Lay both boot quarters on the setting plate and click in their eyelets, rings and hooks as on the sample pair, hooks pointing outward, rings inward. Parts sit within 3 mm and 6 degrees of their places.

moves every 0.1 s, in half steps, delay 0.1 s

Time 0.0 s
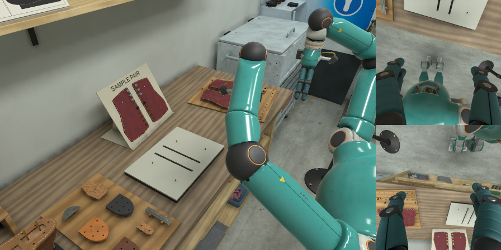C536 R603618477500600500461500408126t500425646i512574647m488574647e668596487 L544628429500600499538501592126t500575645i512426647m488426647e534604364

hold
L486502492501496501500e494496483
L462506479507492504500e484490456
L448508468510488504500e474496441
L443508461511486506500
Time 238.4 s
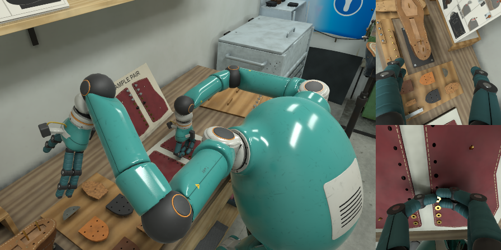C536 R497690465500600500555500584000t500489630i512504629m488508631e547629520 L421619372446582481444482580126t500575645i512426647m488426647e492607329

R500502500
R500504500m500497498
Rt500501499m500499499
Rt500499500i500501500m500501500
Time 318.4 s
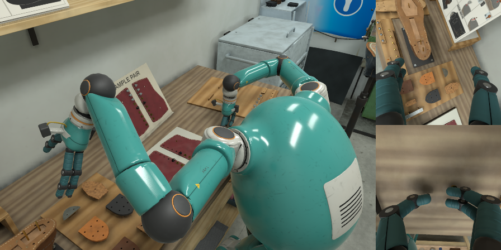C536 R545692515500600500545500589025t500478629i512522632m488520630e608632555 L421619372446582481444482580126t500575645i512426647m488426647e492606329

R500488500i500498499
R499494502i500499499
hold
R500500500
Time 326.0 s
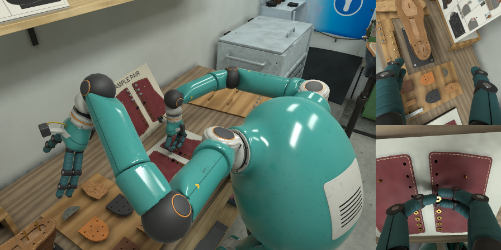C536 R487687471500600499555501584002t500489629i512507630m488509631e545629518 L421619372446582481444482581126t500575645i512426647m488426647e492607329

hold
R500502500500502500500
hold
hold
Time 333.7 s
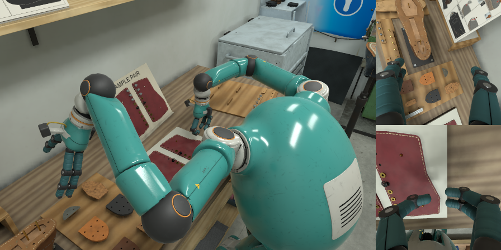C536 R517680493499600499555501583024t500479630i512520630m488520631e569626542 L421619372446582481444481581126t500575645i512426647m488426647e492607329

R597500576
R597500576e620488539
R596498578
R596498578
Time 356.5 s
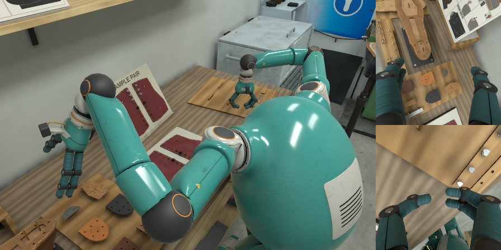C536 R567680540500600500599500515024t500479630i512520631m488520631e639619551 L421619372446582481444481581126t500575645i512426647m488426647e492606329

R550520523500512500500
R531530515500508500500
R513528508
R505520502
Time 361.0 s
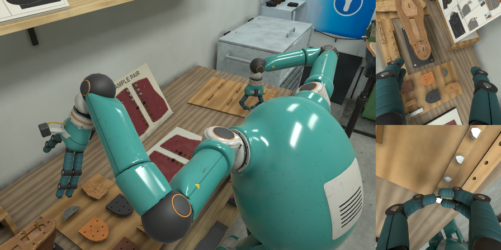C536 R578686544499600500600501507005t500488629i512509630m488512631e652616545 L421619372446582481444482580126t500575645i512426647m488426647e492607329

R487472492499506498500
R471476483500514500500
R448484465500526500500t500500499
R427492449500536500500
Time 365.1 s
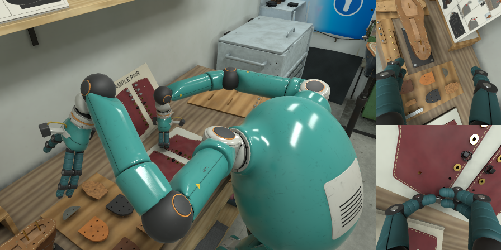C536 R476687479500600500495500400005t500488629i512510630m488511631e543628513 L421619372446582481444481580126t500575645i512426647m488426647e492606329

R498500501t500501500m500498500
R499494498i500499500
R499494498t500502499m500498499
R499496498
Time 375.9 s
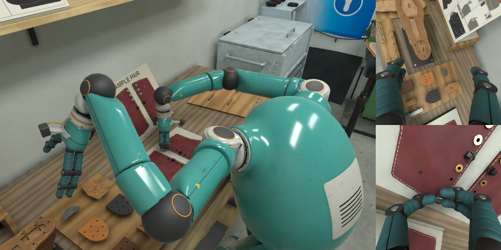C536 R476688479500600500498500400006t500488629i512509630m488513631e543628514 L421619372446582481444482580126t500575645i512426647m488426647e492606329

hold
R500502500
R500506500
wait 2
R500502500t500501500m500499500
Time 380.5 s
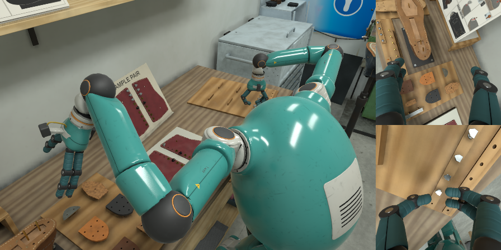C536 R582685553499600500600501507024t500479629i512520630m488520631e655615543 L421619372446582481444481580126t500575645i512426647m488426647e492606329

R500508500
hold
R500502500
hold
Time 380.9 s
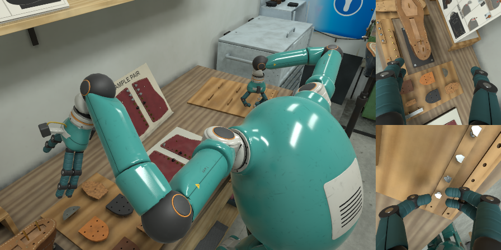C536 R582687553499600500600501507024t500479629i512520630m488520631e655615543 L421619372446582481444481580126t500575645i512426647m488426647e492606329

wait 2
R500506500499498498500t500502500m500499500
R500514500t500504499i500498499m500497499
R500516500500500500500t500502500i500499500m500499500
R500514500t500502499i500498499m500498499
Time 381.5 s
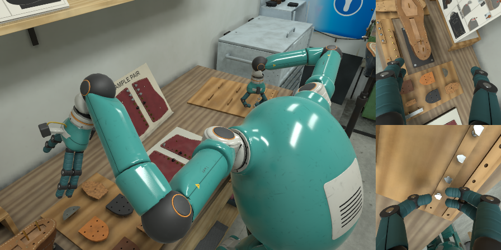C536 R582688553500600500600500507021t500481629i512520630m488519631e655616544 L421619372446582481444482580126t500575645i512426647m488426647e492606329

R500510500t500502499
R498504501
Ri500499500
Rt500500501i500498501m500498500
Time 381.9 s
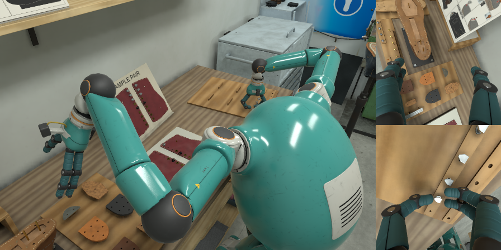C536 R582690553500600500600500507017t500483628i512518630m488518630e655616544 L421619372446582481444482581126t500575645i512426647m488426647e492606329

R500500500i500500501m500499500
Rt500501500i500499500m500498500
Rt500500501m500500501
Rt500502500i500498500m500499500
Rt500499501i500499501m500500501
hold
Rt500503500i500497500m500496500
Rt500502500m500497500
Rt500502499i500498499m500498499
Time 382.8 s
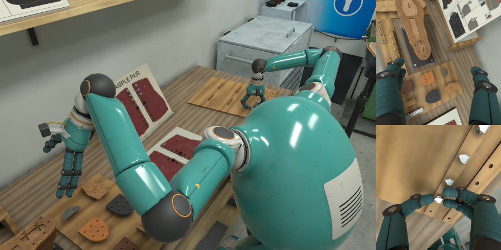C536 R582690553500600500600500507013t500485629i512515631m488514631e655617544 L421619372446582481444482580126t500575645i512426647m488426647e492606329

Rt500502500i500497500m500497500
Rt500500499i500499500m500499500
Rt500501499i500498499m500498499
Rt500499500i500499500m500499500
Rt500502499i500498499m500498499
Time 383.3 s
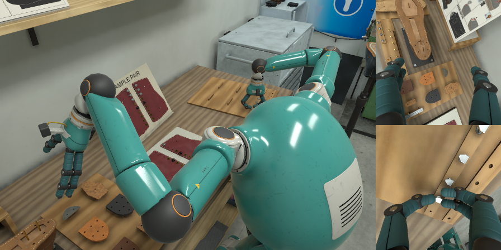C536 R582690553500600500600500507008t500486629i512512630m488512630e655617544 L421619372446582481444482580126t500575645i512426647m488426647e492606329

hold
R500498500
R500494500t500502500
R500488500m500498499
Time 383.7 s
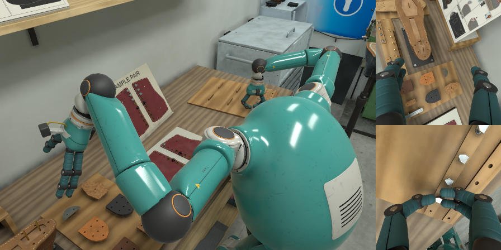C536 R582690553500600500600500507007t500487628i512511629m488512630e655616544 L421619372446582481444482580126t500575645i512426647m488426647e492606329

R500486500
R500486500
R500488500
R500492500
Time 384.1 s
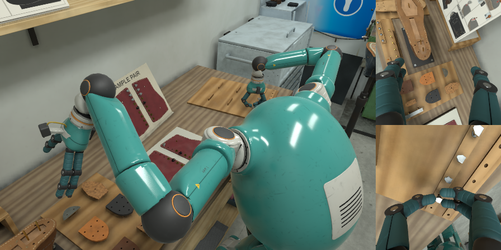C536 R582687553499600500600500507007t500487629i512510629m488512630e655616543 L421619372446582481444482580126t500575645i512426647m488426647e492606329

hold
hold
hold
R500484500
R497470499
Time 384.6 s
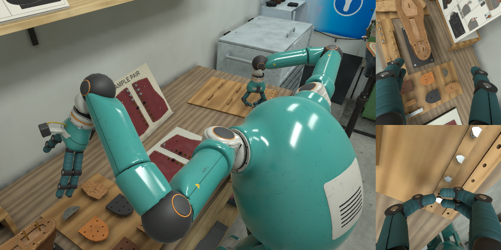C536 R582687553500600500600500507007t500487629i512510629m488512630e655615543 L421619372446582481444482580126t500575645i512426647m488426647e492606329

R487468494500506500500
R472476487500512500500
R445486477500522500500
R422494466500532500500e427522540
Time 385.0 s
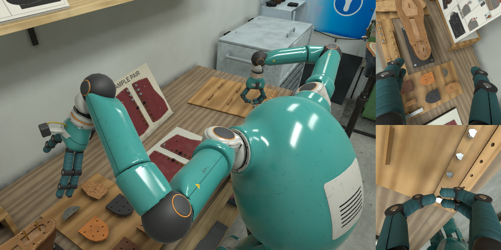C536 R579681552499600500600501503007t500487629i512510629m488512630e653615544 L421619372446582481444481580126t500575645i512426647m488426647e492606329

R406496455500540500500e402522541
R400498446500544500500e392522536
R399500436500544500500
R403498435500544500500
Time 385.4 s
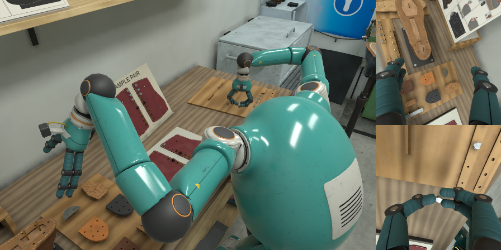C536 R557680541500600500596500471007t500487629i512510629m488512630e627621554 L421619372446582481444482580126t500575645i512426647m488426647e492606329

R407502429500546500500
R410502426501546502500
R411500423501546502500
R413500422498546501500t500502499i500499500m500497499e387502480
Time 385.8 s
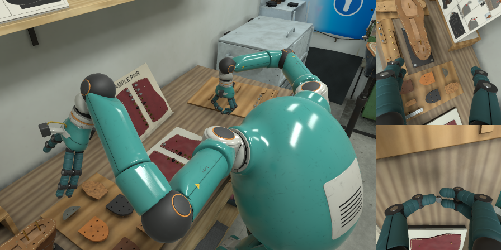C536 R539680527500600501583501444007t500487629i512510629m488512630e608624555 L421619372446582481444482580126t500575645i512426647m488426647e492606329

R415500422498544501500
R413500421501544502500
R410500419501546502500
R411500421500546500500
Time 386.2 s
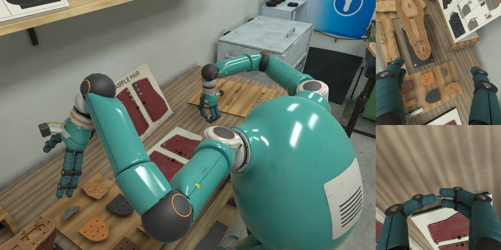C536 R519680510500600501560500420006t500487629i512510629m488512631e583625549 L421619372446582481444482580126t500575645i512426647m488426647e492606329

R413500422498544501500
R413502421499546503500
R413500421501546502500
R415500422501544502500
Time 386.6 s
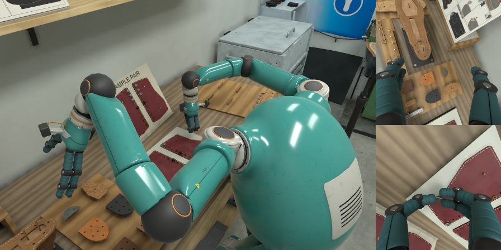C536 R497680491500600500525500403006t500487629i512510629m488512631e556625531 L421619372446582481444482580126t500575645i512426647m488426647e492606329

R428500434501538502500
R442504449501530502500
R460514465499520503500
R476526479499512503500
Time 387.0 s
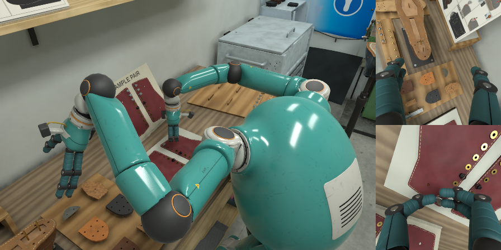C536 R484680479501600501501501400006t500487629i512510629m488512631e547625519 L421619372446582481444482580126t500575645i512426647m488426647e492606329

R488526491
R497520497500502500500
R500514500
R502508499
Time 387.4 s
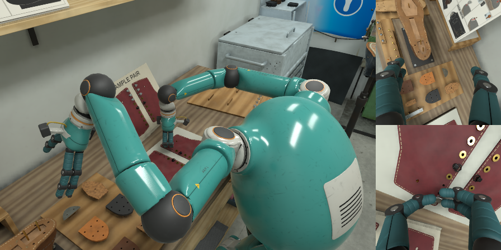C536 R480685476500600500495500400006t500487629i512510629m488512631e544627516 L421619372446582481444482581126t500575645i512426647m488426647e492606329

hold
R501502502
hold
R500500500
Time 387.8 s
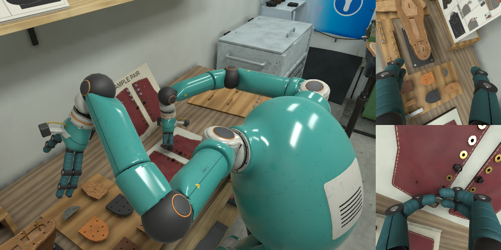C536 R481686476500600500495500400006t500487629i512510629m488512631e544628516 L421619372446582481444481580126t500575645i512426647m488426647e492606329

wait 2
R500502500
R500504500
R500506500
R500506500
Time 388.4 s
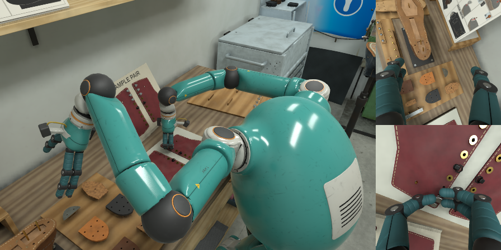C536 R481687476500600500495500400006t500487629i512510629m488512631e544628516 L421619372446582481444481580126t500575645i512426647m488426647e492606329

R500506500
hold
R500502500
hold
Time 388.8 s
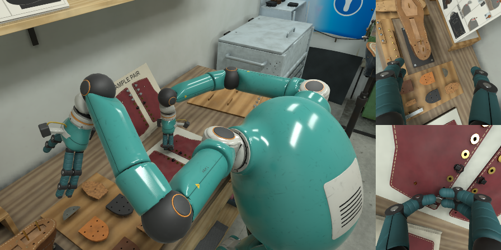C536 R481688476500600500495500400006t500487629i512510629m488512631e544629516 L421619372446582481444482580126t500575645i512426647m488426647e492606329

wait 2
R502502499500504500500
R502506499500506500500t500501499m500498499
Rt500501500m500499500
Rt500499500i500501500m500501500
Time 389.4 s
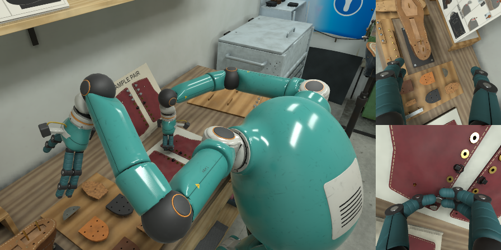C536 R481689476500600500492500400006t500487629i512510629m488512631e544629516 L421619372446582481444482580126t500575645i512426647m488426647e492606329

Rt500498500i500502500m500502500
Rt500496500i500504500m500504500
Rt500495500i500505500m500505500
Rt500497500i500505501
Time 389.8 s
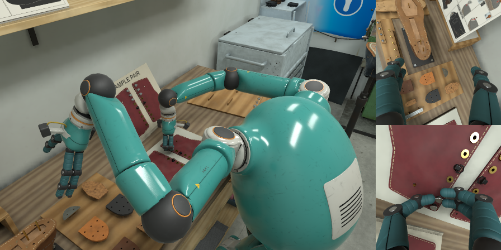C536 R481689476500600500492500400011t500485629i512512629m488514631e544629516 L421619372446582481444482580126t500575645i512426647m488426647e492606329

Rm500502500
hold
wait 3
R500494500m500499500
R500488500
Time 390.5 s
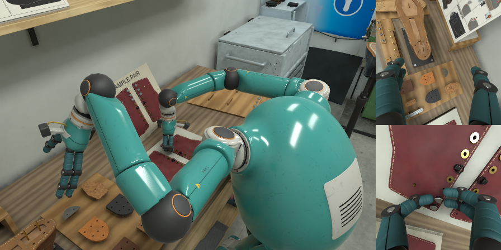C536 R481689476500600500492500400017t500482629i512516630m488517631e544629516 L421619372446582481444482580126t500575645i512426647m488426647e492606329

R500488500500496500500
R501492502500494500500
R501496508500494500500
R502500516
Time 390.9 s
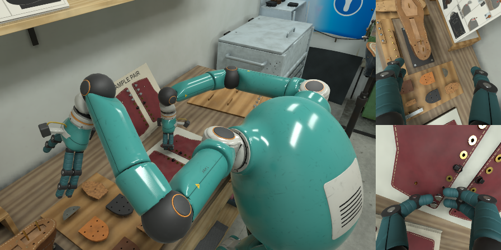C536 R481687476500600500494500400016t500482629i512516630m488516631e544628516 L421619372446582481444481580126t500575645i512426647m488426647e492606329

R505502520
R506502517
R503506509
R499508504
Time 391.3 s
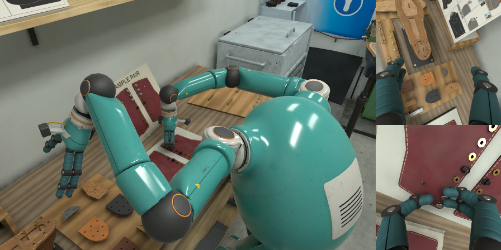C536 R482687480500600500496500400016t500482629i512516630m488516631e546628518 L421619372446582481444482581126t500575645i512426647m488426647e492606329

R500512500
R500514500
R500512500
R501512502
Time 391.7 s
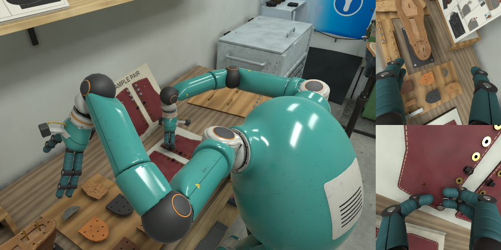C536 R482688480500600500496500400016t500482629i512516630m488515629e546629519 L421619372446582481444481580126t500575645i512426647m488426647e492606329

hold
R501508504
R501502504m500502503
R501494504m500502504
R501490502m500502504
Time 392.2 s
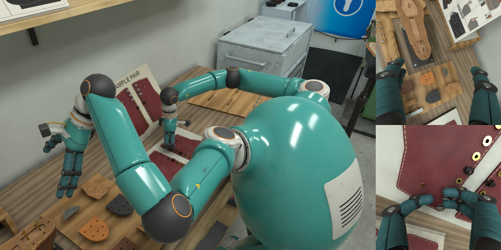C536 R482688480500600500496500400016t500482629i512516630m488515629e546629519 L421619372446582481444482581126t500575645i512426647m488426647e492606329

R499488498
R497490492m500499500
R495496487
R494500483m500499498
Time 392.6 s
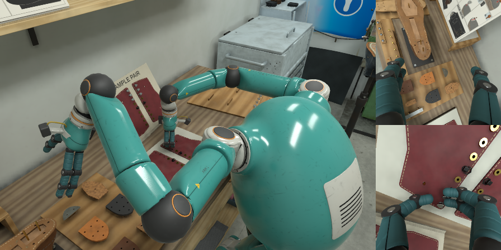C536 R481686479500600500496500400017t500482629i512516630m488517632e545628518 L421619372446582481444481580126t500575645i512426647m488426647e492606329

R494502483
R496506489
R499508496
R502510499
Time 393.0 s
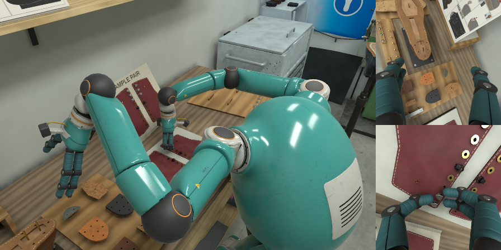C536 R480687476500600500496500400016t500482629i512516630m488516630e544628516 L421619372446582481444481580126t500575645i512426647m488426647e492606329

R502510499
hold
R500504500
Rt500504500i500496500m500496500
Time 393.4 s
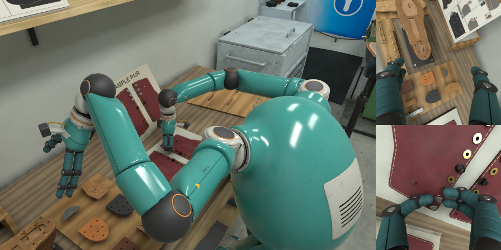C536 R481689476500600500496500400016t500482629i512516630m488516630e544629516 L421619372446582481444482581126t500575645i512426647m488426647e492606329

Rt500505500m500495500
Ri500495500
Rt500499500i500499500m500499500
Rt500500499i500499499m500499499
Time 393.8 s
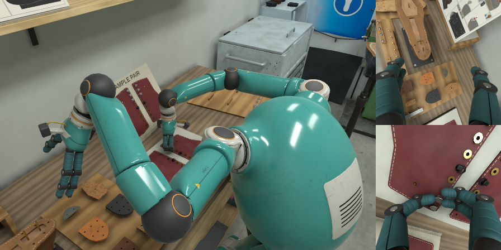C536 R481689476500600500496500400008t500487629i512512630m488512631e544629516 L421619372446582481444481580126t500575645i512426647m488426647e492606329

hold
R500498500t500502499m500498499
R500496500t500501500
R500494500
R500494500
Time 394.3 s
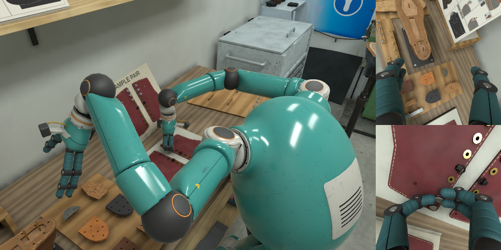C536 R481688476500600500496500400008t500486629i512511629m488512630e544629516 L421619372446582481444481580126t500575645i512426647m488426647e492606329

Ri500500501
hold
hold
Rt500502500i500499500
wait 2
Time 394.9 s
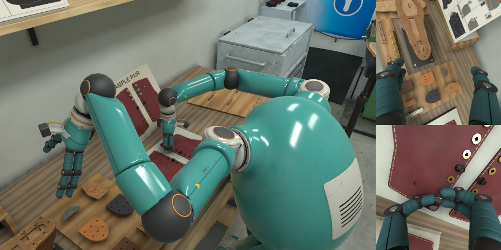C536 R481688476500600500496500400008t500486629i512511630m488512631e544629516 L421619372446582481444482580126t500575645i512426647m488426647e492606329

R500502500t500502499
R500504500m500497499
R500504500
R500504500m500498499
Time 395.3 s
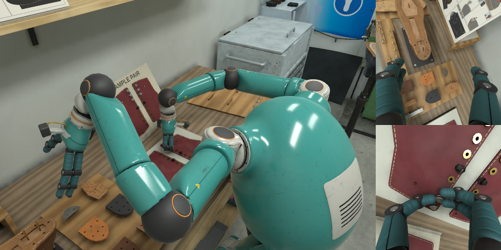C536 R481688476500600500496500400008t500487629i512511630m488513631e544629516 L421619372446582481444482580126t500575645i512426647m488426647e492606329

Rt500501500m500499500
R500500500t500499500i500501500m500501500
Rt500497500i500503500m500503500
Rt500496500i500504500m500504500
Rt500496500i500505500m500504500
hold
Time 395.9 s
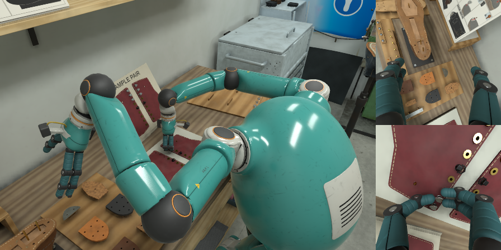C536 R481689476500600500496500400012t500484629i512513630m488515631e544629516 L421619372446582481444482580126t500575645i512426647m488426647e492606329

hold
hold
R500494500
R500488500
